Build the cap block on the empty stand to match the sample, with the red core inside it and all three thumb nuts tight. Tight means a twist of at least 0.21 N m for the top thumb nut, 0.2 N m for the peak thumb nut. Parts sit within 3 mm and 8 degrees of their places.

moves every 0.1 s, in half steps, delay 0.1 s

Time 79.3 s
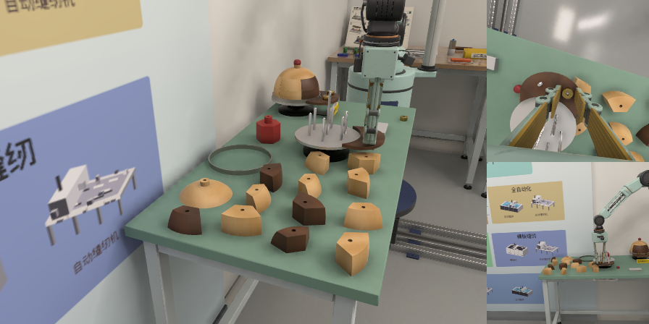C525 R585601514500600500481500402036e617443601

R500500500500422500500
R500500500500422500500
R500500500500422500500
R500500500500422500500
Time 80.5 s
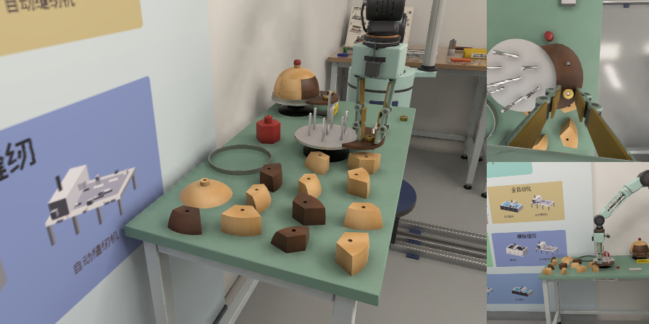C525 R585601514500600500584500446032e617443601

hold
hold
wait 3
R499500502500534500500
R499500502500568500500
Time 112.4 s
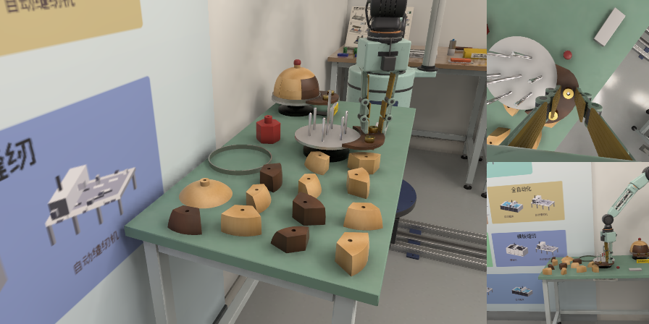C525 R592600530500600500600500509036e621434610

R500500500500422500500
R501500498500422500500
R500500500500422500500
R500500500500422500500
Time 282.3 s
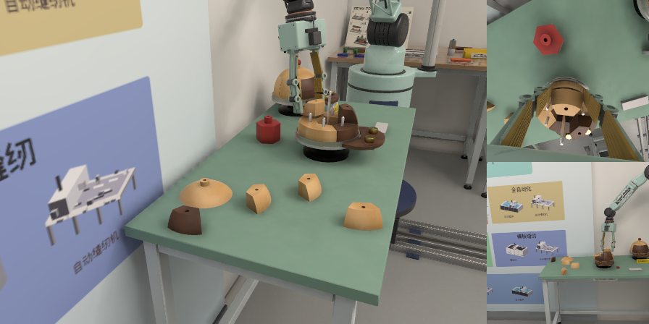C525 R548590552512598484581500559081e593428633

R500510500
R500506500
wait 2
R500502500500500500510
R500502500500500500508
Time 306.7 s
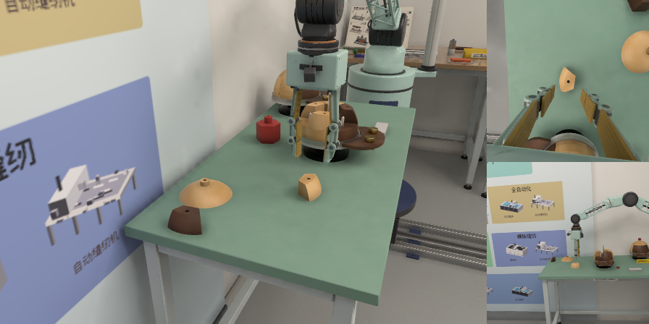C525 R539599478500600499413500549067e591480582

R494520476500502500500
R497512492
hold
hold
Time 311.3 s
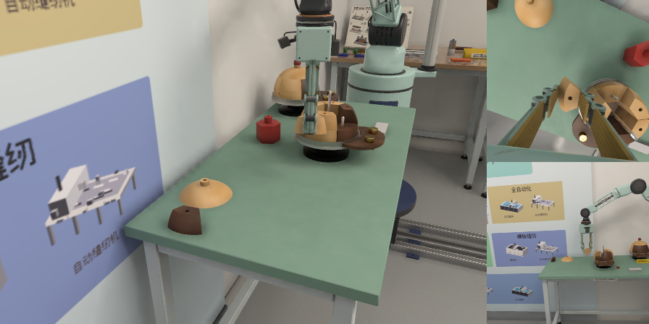C525 R541586504500600498523502597047e594454600

R505464549503558500500
R503470551503560500500
R505482549501560498500
R506492551503560497500
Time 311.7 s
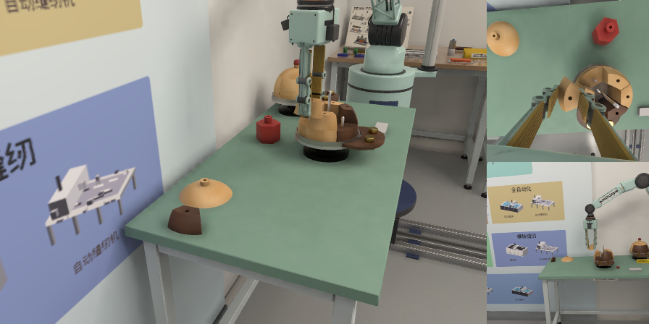C525 R542578515500600499564501577047e597444609

R506496553503562497500
R505498552503562500500
R505500549503558500500
R506506542503550500500
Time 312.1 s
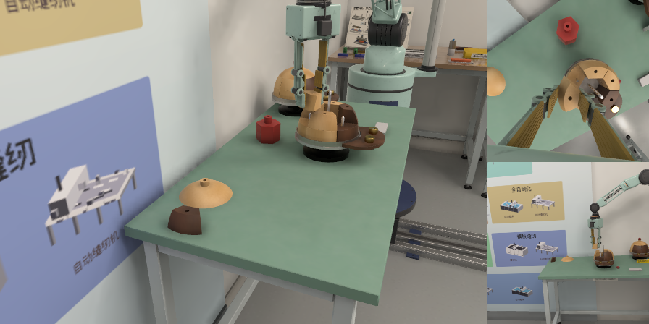C525 R544577526500600499592500539047e598437616

R503512530503536497500
R501514517501520498500
hold
R502502501
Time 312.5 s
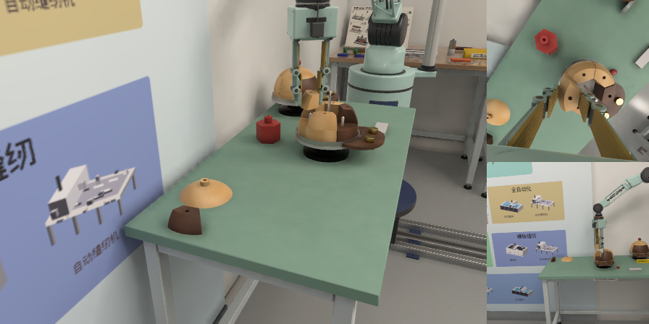C525 R544579533501600499599499511047e599434620

R500500500502500501500
hold
hold
hold
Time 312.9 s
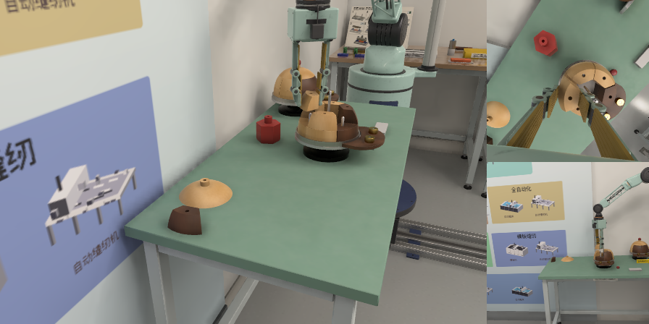C525 R544580534500600500599500510047e599435619

R502502501
R503506503
R503508503
R502510501
R500512500
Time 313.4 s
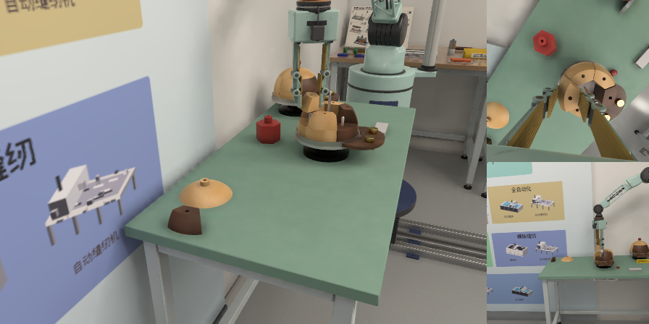C525 R545581534500600500599500510047e599435619

R500512500
R500510500
R500510500498502499500
R500510500
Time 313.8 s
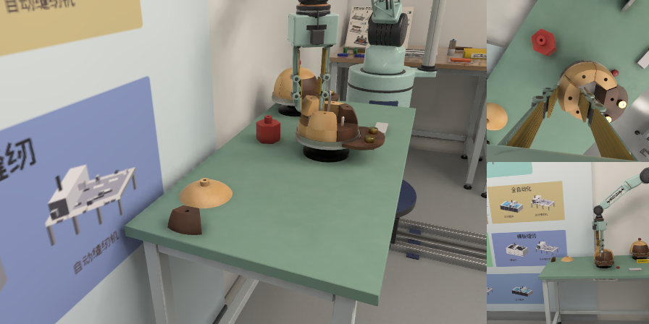C525 R545584534500600500599500510047e598436618

R500510500500500500500
R500510500
R500510500
R500510500
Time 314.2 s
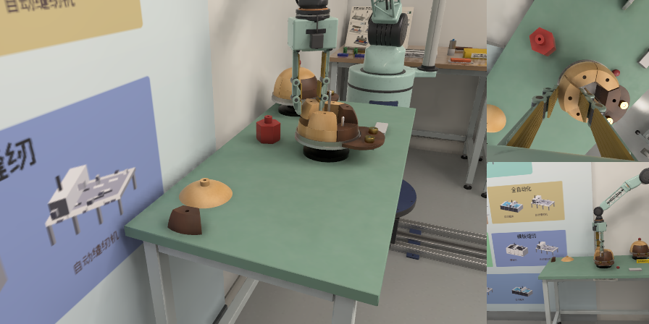C525 R545586534501600500600499510047e597437617

R500510500
R500510500
R500510500
R500510500
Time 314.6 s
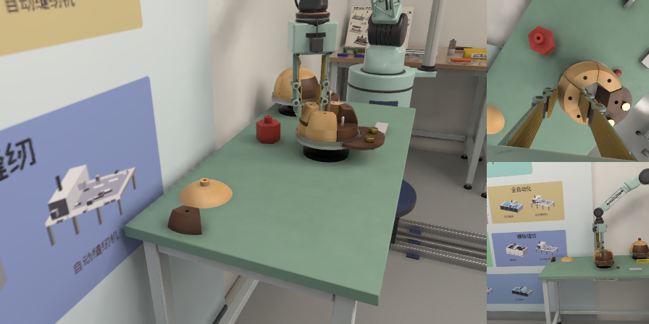C525 R545588534500600500600500510047e597437617

R500512500
R500512500
R500510500
hold
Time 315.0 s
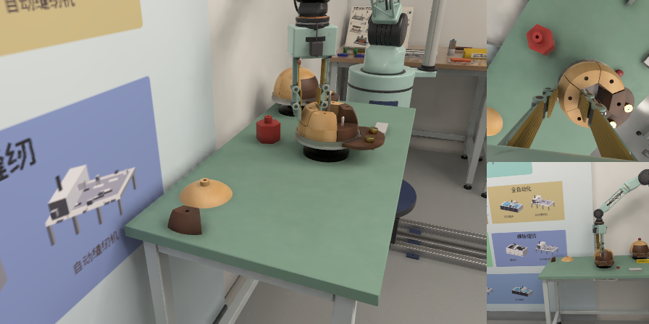C525 R545591534500600500600500510047e596438616

R500502500
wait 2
R500502500500500500510
R500502500500500500507
hold
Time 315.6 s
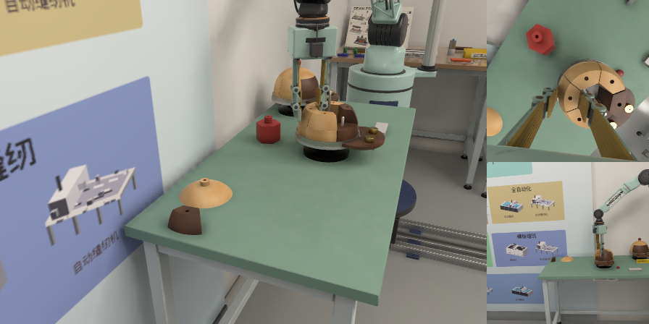C525 R545591534500600500600500510049e596439616

R500500500
R500496500
R500480500
R498462499
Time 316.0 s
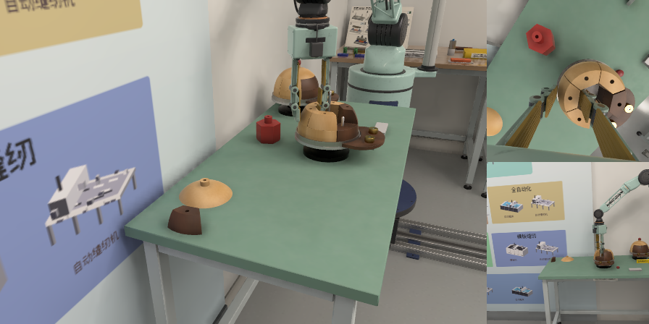C525 R545591534500600500600500510054e596439616

R495434493
R486418483497502500500
R469434462492506503500
R449468440486508504540
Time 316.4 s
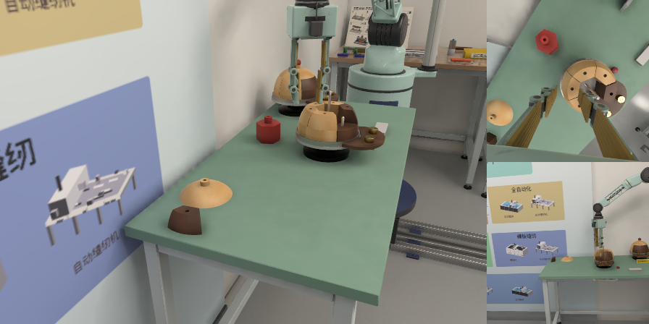C525 R542576531499600497600501508054e599434620

R435504422483510504540
R428520416481512507540
R426530411478512507540
R426532411475512507532
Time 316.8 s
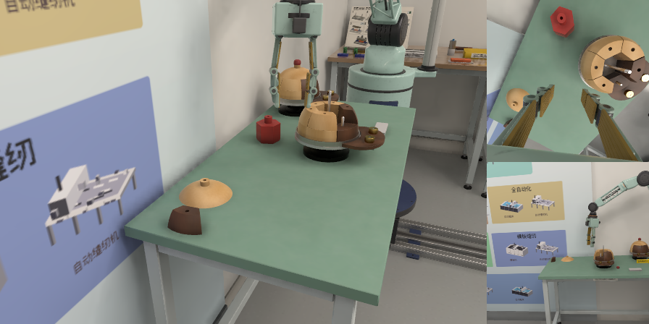C525 R529576514496599487600504500077e593441615

R426530411475512507500
R427530410475510507500
R426532411474510509500
R423530412472512508500
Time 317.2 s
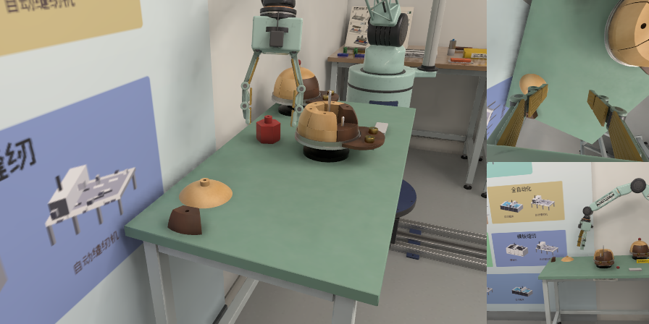C525 R513583495491596473599506491102e584453607

R425530410472512508500
R425532410472512508500
R427530410471512506500
R426530411471510506500
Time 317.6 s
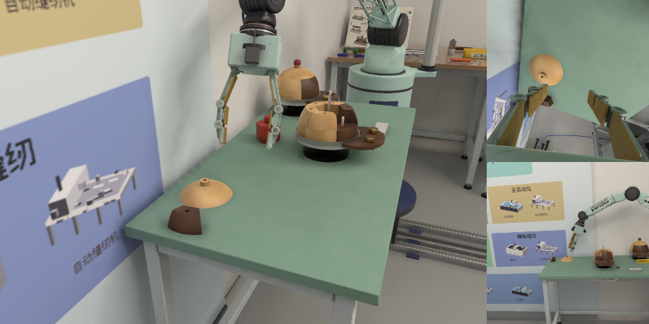C525 R497589476486591460598507481102e575468599

R425530410471510506500
R423532409471510506500
R425532410471510506500
R426532409469510505500
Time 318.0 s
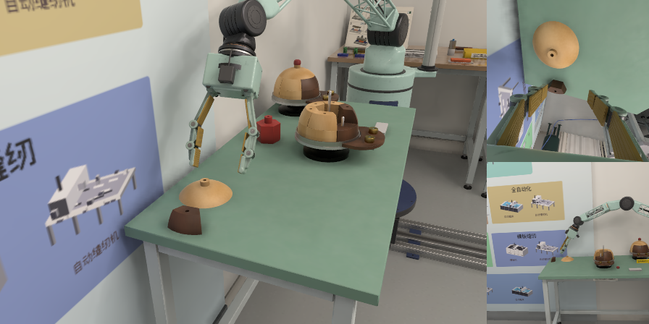C525 R480595457481583447596505473102e566488592

R432532414470510503500
R438532422472508505500
R456530441478504504500
R472524462483502504500
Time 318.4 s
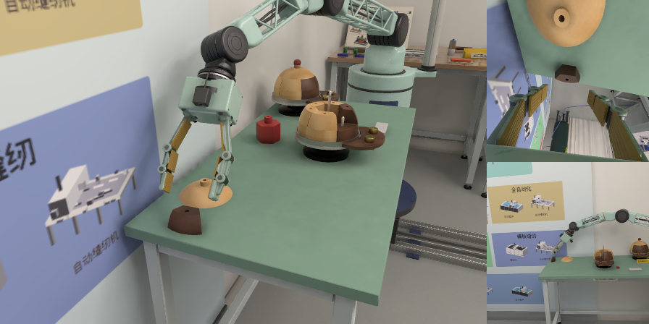C525 R467602441477574437594500466102e559515586

R486512480
R495506490492502503500
hold
hold
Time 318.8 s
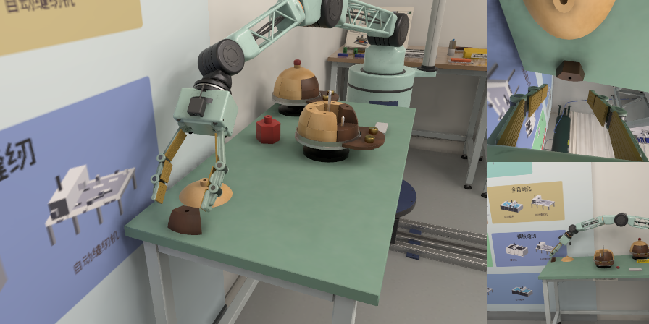C525 R464605437476570433594500465102e557523584

R500514500
R498528499
R498550499
R500558500
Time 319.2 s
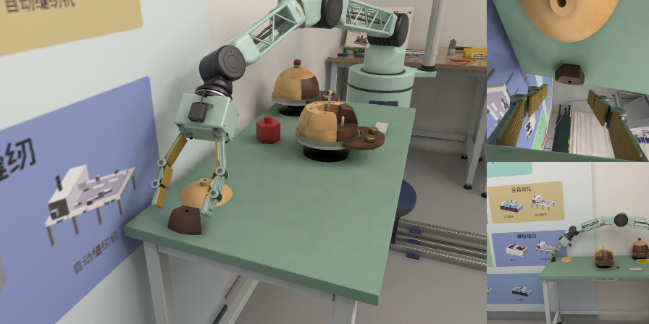C525 R464609437475570433594500465102e557524584

R500548500
R498526499
R499510502
hold
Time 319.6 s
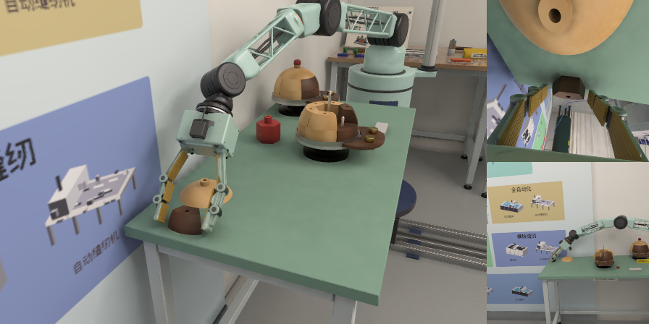C525 R464617437475569432594500465102e556529583

R500504500
hold
R500502500500502500460
R500498500500500500460
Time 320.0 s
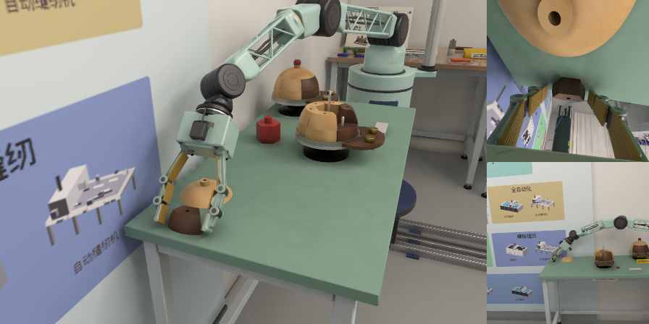C525 R464618437475569433594500465102e556530583

R500498500502500501460
R500502500500500500460
R503500500500500500460
R500500500500500500490
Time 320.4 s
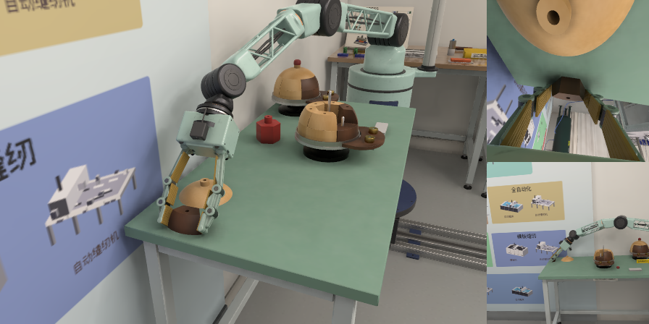C525 R464618437475569433594500465082e556529583

R500500500500500500490
R499500502500500500490
hold
hold
hold
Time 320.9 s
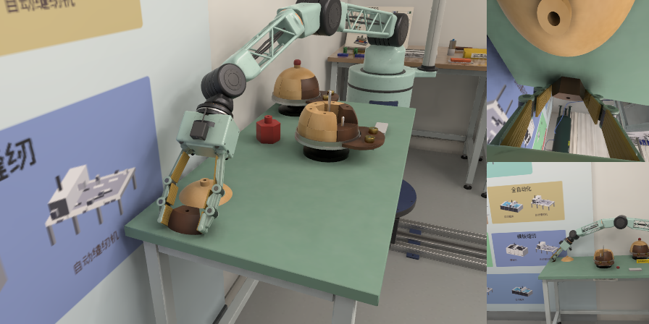C525 R464618437475569433594500465082e556529583

hold
R505486504
R512474511500498500500
R530464529503492500500
R547468546504488498500
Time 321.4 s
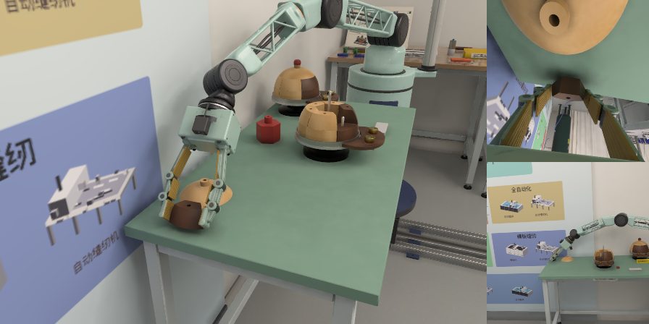C525 R466614439475569432594500466082e557524584

R562472562505484497500
R574484573507480495500
R580492578505478494500
R585494579505476494500
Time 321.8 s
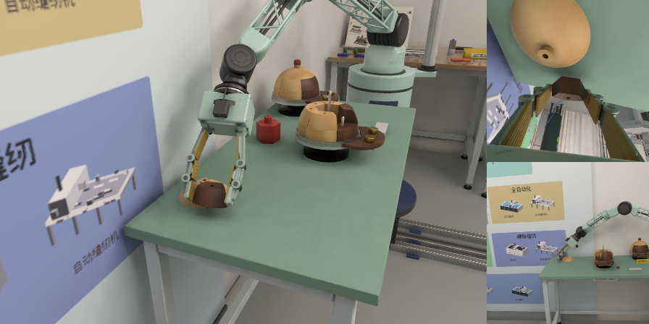C525 R479610453481569430597502476082e560498591

R589502581505474494500
R591506582504474495500
R588510582502474494500
R583516575502474494500
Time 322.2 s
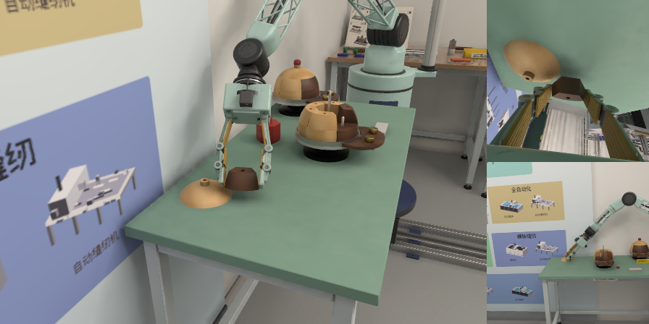C525 R498610471492569428600503491082e564479600

R566520561502478494500
R545522540501484496500
R524518518
hold
